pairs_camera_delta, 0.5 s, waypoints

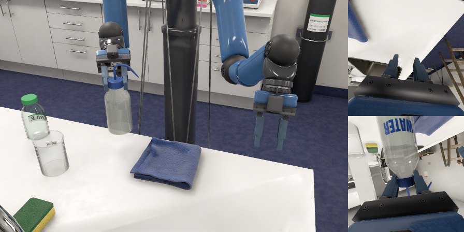R -160 -87 894, 18 78 -61, 98 -10 16, 41. L 227 66 782, -13 99 8, 96 14 -23, 41. Camera 600, 0 -85 -52

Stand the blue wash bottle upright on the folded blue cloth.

R: position x=+119 y=+39 z=-66 rotation rx=-0.1 ry=+0.0 rz=-0.1 grip=-11 | L: position x=+0 y=+0 z=+0
